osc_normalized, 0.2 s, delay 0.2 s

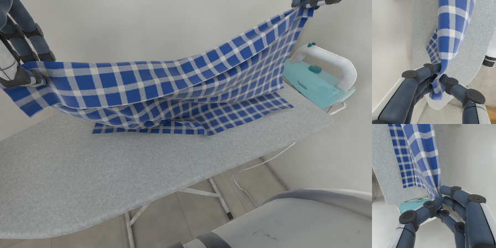R 526 -459 1153, 37 0 -93, 93 0 37, 0, tips 0 6 141, 23 19 145, 0 23 147, -23 0 143. L 514 90 1127, 32 0 -95, -95 -3 -32, 0, tips 0 18 142, 23 8 143, 0 0 146, -23 -6 144. Camera 216 -30 1263, 61 -26 -75, -38 -92 0

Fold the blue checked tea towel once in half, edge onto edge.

[-0.039, -0.001, 0.161, -0.002, -0.098, 0.000, 1.00, 0.000, 0.000, 0.000, 0.000, 0.000, 0.000, 0.000, 0.000, 0.000, 0.000, 0.000, 0.000, -0.039, 0.011, 0.168, 0.003, -0.103, 0.003, 1.00, 0.000, 0.000, 0.000, 0.000, 0.000, 0.000, 0.000, 0.000, 0.000, 0.000, 0.000, 0.000]
